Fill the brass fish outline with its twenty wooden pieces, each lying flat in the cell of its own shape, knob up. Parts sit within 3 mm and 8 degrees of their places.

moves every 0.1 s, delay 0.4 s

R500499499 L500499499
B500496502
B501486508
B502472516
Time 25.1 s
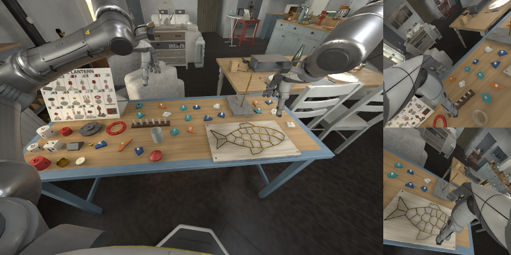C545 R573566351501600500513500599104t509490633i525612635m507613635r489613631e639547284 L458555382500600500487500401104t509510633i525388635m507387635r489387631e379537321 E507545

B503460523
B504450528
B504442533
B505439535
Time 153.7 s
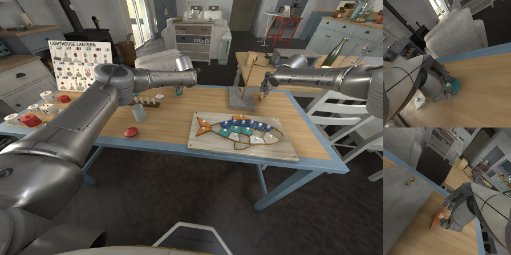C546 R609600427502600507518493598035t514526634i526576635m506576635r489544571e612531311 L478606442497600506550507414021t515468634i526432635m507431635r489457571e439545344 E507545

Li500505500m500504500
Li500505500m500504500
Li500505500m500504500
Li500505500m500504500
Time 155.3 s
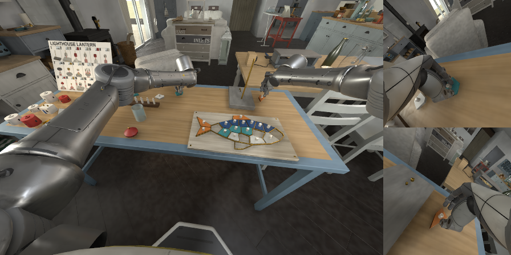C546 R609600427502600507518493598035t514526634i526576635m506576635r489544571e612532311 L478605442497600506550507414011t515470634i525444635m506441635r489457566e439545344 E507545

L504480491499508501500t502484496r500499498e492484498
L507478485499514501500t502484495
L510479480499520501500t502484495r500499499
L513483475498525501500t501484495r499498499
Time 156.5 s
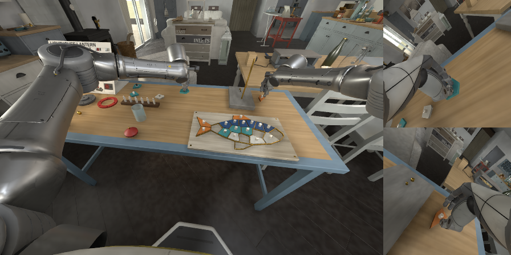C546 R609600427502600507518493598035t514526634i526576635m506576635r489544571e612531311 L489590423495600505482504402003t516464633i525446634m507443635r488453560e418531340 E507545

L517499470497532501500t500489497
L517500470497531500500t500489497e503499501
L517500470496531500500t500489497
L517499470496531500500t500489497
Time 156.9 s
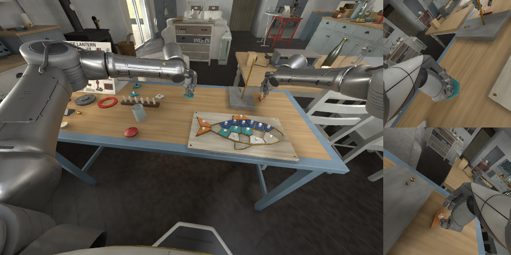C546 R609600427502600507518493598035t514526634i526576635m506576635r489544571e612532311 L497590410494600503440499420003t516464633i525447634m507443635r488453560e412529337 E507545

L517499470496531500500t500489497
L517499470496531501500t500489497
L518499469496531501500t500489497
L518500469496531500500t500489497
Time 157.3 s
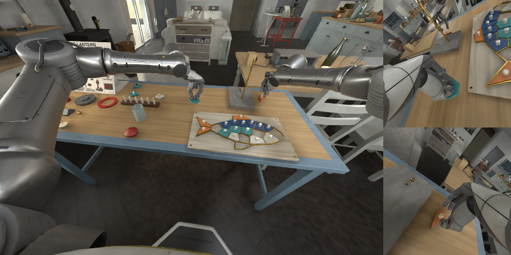C546 R609600427502600507518493598035t514526634i526576635m506576635r489544571e612532311 L505591396494600502408495461003t516464634i525447634m507443635r488453560e412529337 E507545

L518500470496531500500t500489497e526513508
L518500470496532500500t500489497e529510507
L518499470496532500500t500489496
L517499470496531500500t500489496
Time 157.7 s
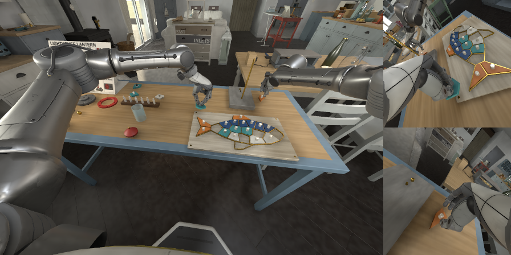C546 R609600427502600507518493598035t514526634i526576635m506576635r489544571e612532311 L511591385493600500400493501003t516464634i525447634m507443635r488453560e416532339 E507545

L517499470496530501500t500489496
L516500472496528501500t500489497i499504499
L514501475497525500500t500489497e532505502
L511502480497520500500t500489497
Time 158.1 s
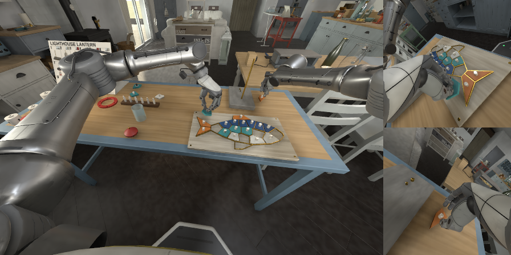C546 R609600427502600507518493598035t514526634i526576635m506576635r489544571e612532311 L520590371493600499414495551003t516464633i525447634m507443635r488453560e429537342 E507545

L507504485498515500500t500489497
L504508490499510500500t500489497
L502511494499506500500t500489497m499508496
L501511496t500489497
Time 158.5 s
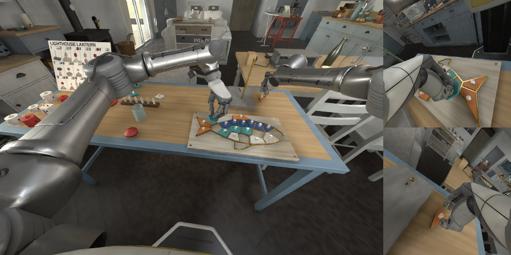C546 R609600427502600507518493598035t514526634i526576635m506576635r489544571e612532311 L525591362492600498436497577003t516464633i525447635m507443635r488453560e438539343 E507545

L499509498t500489497
L499506499t500489497m499507496
L499504499t500489497
Lt500489496
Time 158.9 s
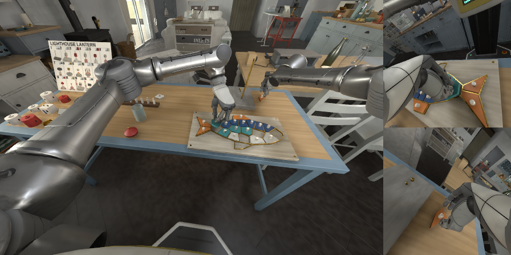C546 R609600427502600507518493598035t514526634i526576635m506576635r489544571e612532311 L528595358492600497447498585003t516464634i525447635m507443635r488453560e444542344 E507545

Lt500489496
Lt500489497
Lt500489497
R498500498t500501500i500499500m500498500 L499499498500501500500t500489497
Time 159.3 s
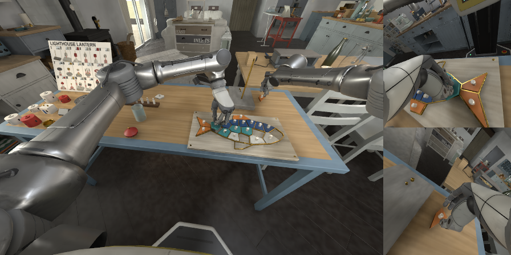C546 R609600427502600507518493598035t514526634i526576635m506576635r489544571e612531311 L528598358492600497447498585003t516464634i525447635m507444635r488453560e444544344 E507545

R498505498t501504500i500495500m500495500 L499498496501507502500t500489497
R498510499 L500498495503512504500t500489497
R499510499t501504500i500495500m500495500 L501499496502509503500t500489497
R499507498t500503500i500495500m500495500 L500501497t500489497
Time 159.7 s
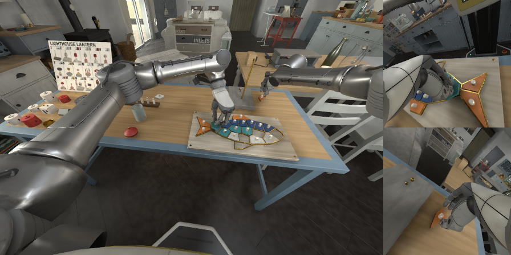C546 R609600427502600507518493598034t514526634i526576635m506576635r489544571e612532311 L528598358492600497447498585003t516464634i525447635m507444635r488453560e444544344 E507545

R498504498t500503500i500495500m500495500 L498502499t500489497
R497501499t500503500i500495500m500495500 L498502499t500489497
Rt500503500i500495500m500495500 L499503499t499489497
Rt501503500i500495500m500495500 L499504499t499490497
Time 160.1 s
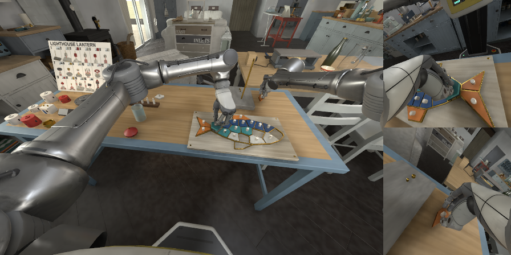C546 R609604427502600507518493598023t515530634i526570635m506570635r489544571e611534311 L528598357488599500458495591003t516464634i525447635m507444635r488453560e449543343 E507545

Rt501504500i500495500m500495500 L500503499t499490497
R499499498i500495500m500495500 L501501499t499489497
Rt501504500i500495500m500495500 L501500498t499489497
Rt501504501i500495500m500494500 L501500498t499489497
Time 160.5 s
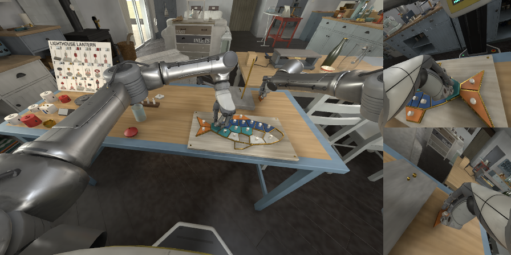C546 R608605427502600507518493598015t516533634i526564635m506564636r489544571e611535311 L528599357488599500458495590003t516464634i525447635m507443635r488453560e449544344 E507545

Ri500495499m500500499 L500501499500500497500t499490497
Rt500503499i499498499m500497498 L498501500499500493500t499489497e491506501
Rt501508496i498497498m500495496r500500498 L496502500498500492500t499489496
Rt501512495i498496498m500493497r500500497 L495502500498500492500t499491497i499503498m500505497
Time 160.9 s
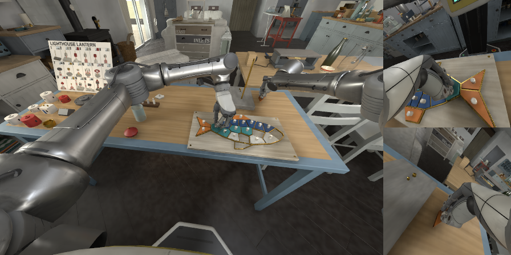C546 R609605427502600507518493598006t516537634i526558636m506559636r489544571e611535311 L529600357488599500458494590003t516464634i525447635m507444635r488453560e450545343 E507545

Rt501509497i499496499m500495498r500500497 Lt499494498i499502499m500504498
Rt500508498r500500497 L498500499499500498500t499494498
Rt500508498r500500497 Lt499494498m499505498
Rt500509497r500500497 L499499499t499494498
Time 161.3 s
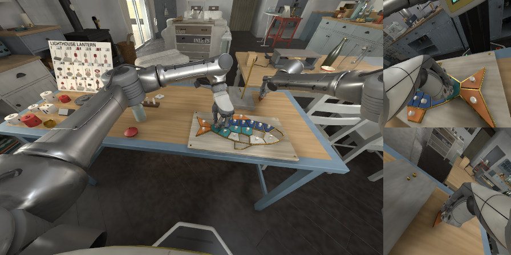C546 R609605427502600507518493598004t516538634i525557635m507558635r489544570e612535311 L528601357496600498457500590003t516464634i525447635m507444634r488453560e446547344 E507545

Rt500509497r500500497 Lt499495499m500503499
Rt500509497r500501497 Lt500498500i500501500m500501500
Rt500509497r500501497 Lt500501500i500499500m501500500
Rt500509497r500501497 L499498499m500499500
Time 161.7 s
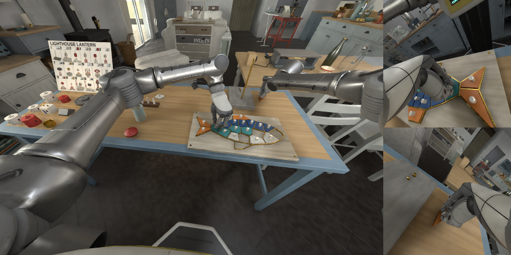C546 R609605427502600507518493598004t516538634i526557636m507558635r489544566e611535311 L528601357500600497457502590003t516465634i525447635m506444635r488453560e443548344 E507545

Rt500509497r500501498 Lt500501500i500499500
Rt500509497 Lt500501500i500499500m500498500
Rt500509497r500502499 L499498499t500503500i500496500m500496500
R499495499t500509497 L499494499t499507500i501489500m500490500r500501503
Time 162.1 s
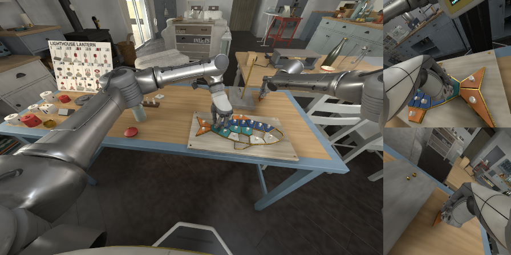C546 R609605427502600507518493598004t516538634i526557636m507558635r489545562e611535311 L528601357500600497457502590006t516466634i525446635m507443635r488453560e444548344 E507545

R498490498500499500500t500509497 L498490500t499509500i500483500m500486500r501503507
R495484492500496500500t500508498e501489498 L492485503500497500500t498510500i500483500m500486500r501503507
R491480485499492499500t500508498e506484493 L485480507501493500500t499506500i500488500r501502507
R485477476498486499500t500509497i499496498 L475479514501488500500t500502500r500501505
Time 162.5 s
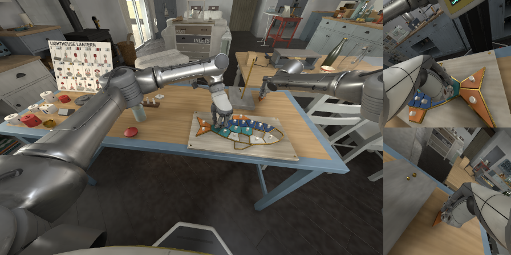C546 R609605427502600507518493598004t517538634i526557636m507558635r489546561e611535311 L528601357500600497457502590010t516468634i525444635m507440635r488453560e444548344 E507545

R480479468497480499500t500511497m499495498 L466482520501484500500e467488498
R476481461497475499500t500512496i499495498m499494497 L457487526500479500500t500498500e458490495
R472484455497471500500t500513496 L451490530500476500500t500498500e454493492
R471488453496469500500t500513496i498494498m500493497 L448494532501475499500t500498500e452497489
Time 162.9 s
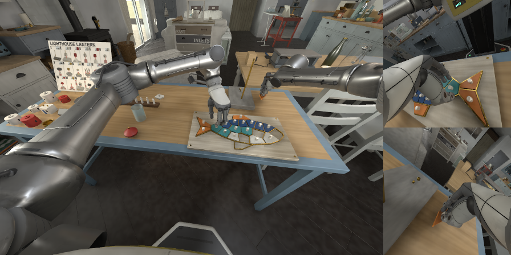C546 R606598423503600507509493599004t516538634i526557636m507558635r489547560e614529309 L524594359500600498451502587037t514478634i526425635m507425635r490456569e440545344 E507545

R471492452495468500500t500512496 L448497532501475499500t500498500e456499488
R471496452495468501500t500512496 L449499532501475500500e461500487
R471498453496468502500t500512496 L449500532501474500500e464500486
R471499453496469502500t500512496 L449500531501474499500e467499486
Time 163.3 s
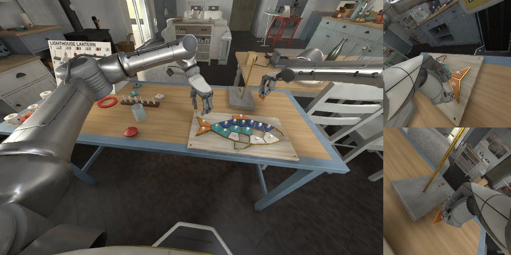C546 R594591404503600504465497594002t517539634i526557635m506558635r489547560e626521295 L502588374501600499423501563036t514476634i526424635m507424635r489457571e416539340 E507545

R470499452495469502500t500512496 L449499531501475499500e470498484
R470499452495468502500t500512496 L449498532501475500500e476496486
R471499452495468502500t500512496 L450499532501475500500e480498488
R471500452495468503500t500512496 L451499532501475499500e482499488
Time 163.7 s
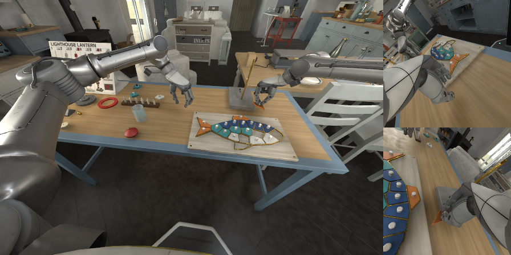C546 R584591386501600501431500572002t517539634i525557635m507558636r489547560e631522289 L483589386501600500406501534035t514475634i526424635m507424635r489457571e403540335 E507545

R471500452495468503500t500512496 L450500532502475499500e484500489
R471499452496469504500t500512496 L449500532502475500500e488500492
R472499453496469504500t499512496 L449500532501475500500e492499493
R474500457496471504500t499512496 L450499532501474499500
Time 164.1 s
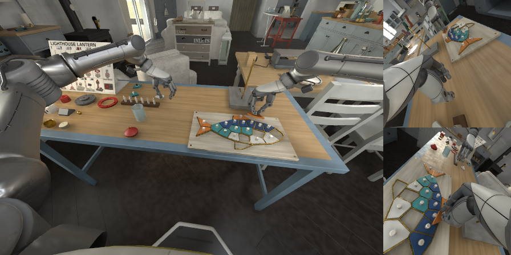C546 R572590366501600496406502533002t517539634i525557635m507558636r489547560e634524286 L461589401502600501400502497035t514475634i526424635m507424635r489457571e391538329 E507545

R477501462496475503500t499512496 L451499532501474499500
R481503469496480503500t499512496 L450500532501475499500
R486505477497485502500t499512496 L451502531501475499500
R491508485498490502500t499512496 L455505529501477499500e509504506
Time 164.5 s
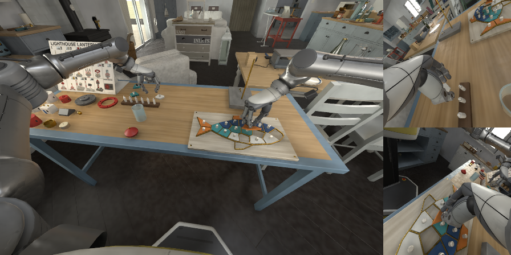C545 R560590346499600492401498488002t517539634i525557635m507558636r489547560e635526287 L439589415503600503409504460035t514475634i526424635m507424635r489457571e384537324 E507545

R495511491499494501500t499510497i499495498 L460508526502480500500e511505508
R498511495t498507498i499496499m500495498 L470511520501484500500e513508509
R500510497t498508498e497505505 L479515514501487500500
R500507498499500501500t498508498e498503503 L487516509501492501500
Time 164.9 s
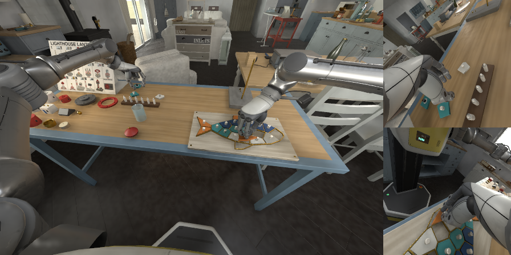C546 R552592334499599488408494462002t517539634i525557635m507558636r489547560e633529291 L418590429505600504430506428035t514475634i526424635m507424635r489457571e384538324 E507545

R500503499t498508497 L493515504501496501500
R500501499500500500500t498508497 L498511501
Rt498508497 L501506499
Rt498508497
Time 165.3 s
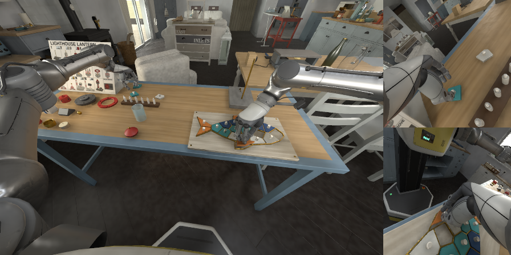C546 R551597332498599487409493459003t517539634i526557636m507558636r489547560e632531292 L405596437505600505448507415035t514475634i526424635m507424635r489457571e387540327 E507545

R501500499t498508497 L501500498
Rt498508497
Rt498508498
Rt498508498
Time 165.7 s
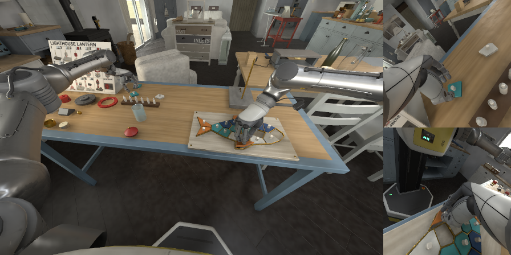C546 R551597332498599487409493459003t517539634i525557636m507558636r489547560e632531292 L403600438504600506450507414035t514475634i526424635m507424635r489457571e388543327 E507545

Rt498508498
Rt498509497
Rt498509497 L501499499500499500500
Rt498509497
Rt498508497 L501498498
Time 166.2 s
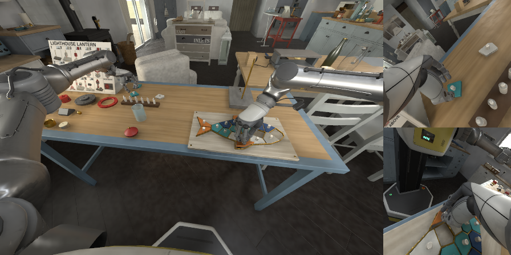C546 R551597332498599487409493459003t517538634i525557636m507558636r489547560e632531292 L403600438504600506450507414035t514475634i526424635m507424635r489457571e388543327 E507545

Rt498508497 L501498498
Rt498508498
Rt498508498
R501499499t498508498 L502499498
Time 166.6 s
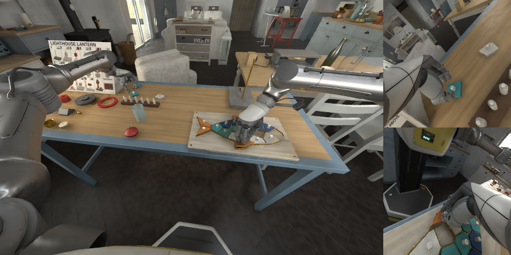C546 R551597332498599487409493459003t517539634i525557636m507558636r489547560e632531292 L404600439504600506451507413035t514475634i526424635m507424635r489457571e388543328 E507545

R502500499t498508497
Rt498508497 L502498498
Rt498508497
Rt497508498
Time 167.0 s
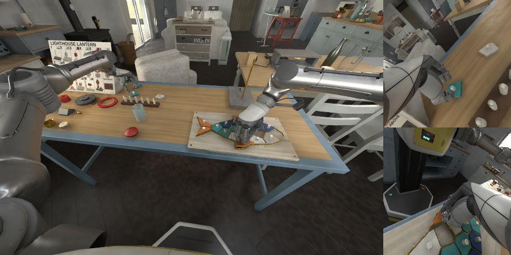C546 R551597332498599487409493459003t517538634i525557636m507558636r489547560e632531292 L404600439504600506451507413035t514475634i526424635m507424635r489457571e388543327 E507545

Rt497508498
R501500499500498501500t497508498 L500502499t500497500i500502500m500503500
R501502500499495503500t497508497 L499508499t501496500i500503500m500505500
R501505500499495504500t497508497 L499510499i500503500
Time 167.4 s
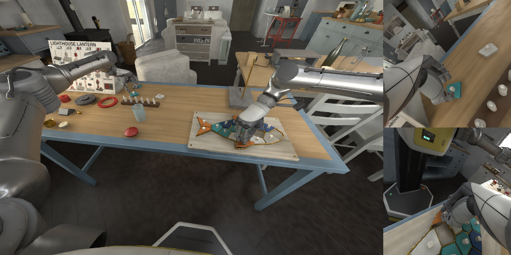C546 R552598332498599487409493459003t517538633i525557636m507558636r489547560e632531292 L404600438504600506451507413035t514475634i526424635m507424635r489457571e388543327 E507545

R501506500499497502500t497508497 L500509499t501496500i500503500m500505500
R500504499t497508498 L501505499i500503500m500505500
R499501500t497508498 L500502498t500497500i500503500
R499500501t497508498 Lt500497500i500503500m500505500
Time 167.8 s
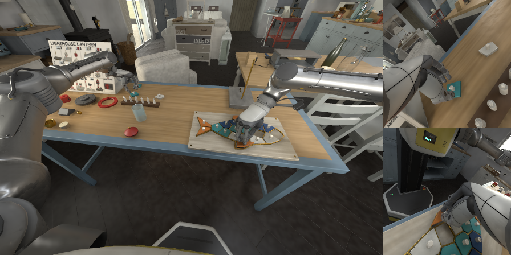C545 R552598333497599486411491456003t517538634i525557636m507558636r489547560e632533293 L404602439504600506451507413031t515473634i526426635m507427635r489457571e388544328 E507545

R499500502t497508497 L501499498t500497500i500503500m500505500
R500501501502500501500t497508497 Lt500497500i500503500m500505500
R501501499505500502500t497508497 Lt501497500i500503500m500505500
R501502497507500503500t497510497i499496498m499494497 Lt501496500i500504500m500505500
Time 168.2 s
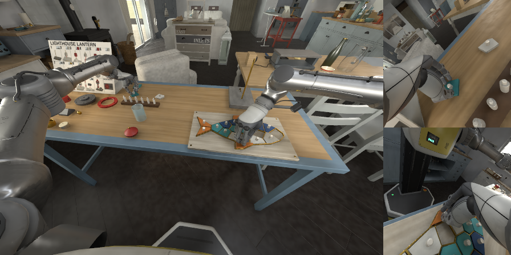C546 R551600333495599485412489453003t517538634i525557636m507558636r489547560e631535294 L404605439504600506451507413021t515468634i526430635m507433635r489457571e389546328 E507545

R502503496508500504500t497511497i499495498m499493497 Lm500505500
R502503497506501503500t497512496 Lt500497500i500504500m500505500
R501501498t497512496i499495498 Lt500501500i500504500m500500499
Rt497510497m500494497 Li500504500m500499499
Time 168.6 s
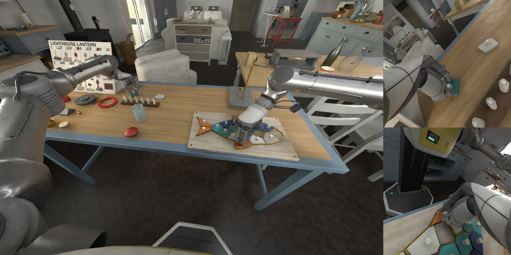C546 R551600333494599488413489453003t517538634i526557636m507558636r489547560e632535293 L404605439504600506451507413014t516465634i526433635m507438635r489457571e389546328 E507545

Rt497509497i499496498m500495497 Li500504500
Rt496507498i499497499m500495498 L500499498i500501500
Rt496507498 Lt500495499i499501499m500502499
Rt496507498 Lt501491498i499502499m500504499r500500497
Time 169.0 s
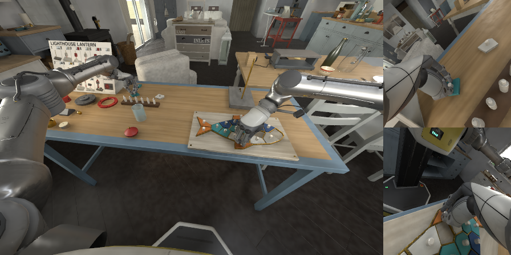C546 R552601333490599496413489452002t517539634i526557635m506557636r489547560e635535290 L404605439504600506451507413007t516463634i526438635m507443635r489457571e389546328 E507545

Rt496508498i499496499 L500499498t500493498i499502499m500503499
Rt496509497 L500499498t500496499r500500497
Rt496509497 Lt500496499i499505499m500501500r500500497
Rt496509497m500494497 Lt500494498i499505498m500502499r500500497
